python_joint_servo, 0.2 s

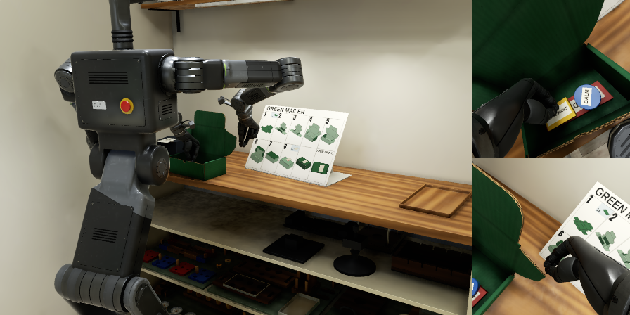R joints 88 50 -111 107 48 -50 88, 496 -194 950, -4 20 -98, 99 -13 -7, 0, tips 15 41 124, 23 48 124, 6 48 124, -10 43 56, -22 42 51. L joints 28 12 -43 96 16 -83 26, 450 31 866, -14 5 -99, -93 33 15, 0, tips 14 -43 124, 23 -46 124, 6 -49 124, -10 -43 56, -22 -42 51. Torso joints 390. Base. Camera -1230 -869 1367, 90 37 -25, 37 -93 -3
right.servo_j([1.538, 0.876, -1.937, 1.861, 0.834, -0.875, 1.529])
right.gripper.move(0.000)
right.move_thumb(0.015, 0.041, 0.124)
right.move_index(0.023, 0.048, 0.124)
right.move_middle(0.006, 0.048, 0.124)
right.move_ring(-0.010, 0.043, 0.056)
right.move_little(-0.022, 0.042, 0.051)
left.servo_j([0.495, 0.203, -0.748, 1.684, 0.282, -1.449, 0.448])
left.gripper.move(0.000)
left.move_thumb(0.014, -0.043, 0.124)
left.move_index(0.023, -0.046, 0.124)
left.move_middle(0.006, -0.049, 0.124)
left.move_ring(-0.010, -0.043, 0.056)
left.move_little(-0.022, -0.042, 0.051)
torso.move(0.390)
base.move(0.000, 0.000, 0.000)

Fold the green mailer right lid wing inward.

right.servo_j([1.538, 0.873, -1.936, 1.862, 0.832, -0.884, 1.532])
right.move_thumb(0.017, 0.059, 0.116)
right.move_index(0.022, 0.041, 0.122)
right.move_middle(0.006, 0.042, 0.121)
right.move_ring(-0.010, 0.043, 0.055)
left.servo_j([0.485, 0.206, -0.753, 1.670, 0.279, -1.438, 0.447])
left.move_thumb(0.017, -0.060, 0.116)
left.move_index(0.021, -0.041, 0.121)
left.move_middle(0.006, -0.044, 0.121)
left.move_little(-0.021, -0.042, 0.051)
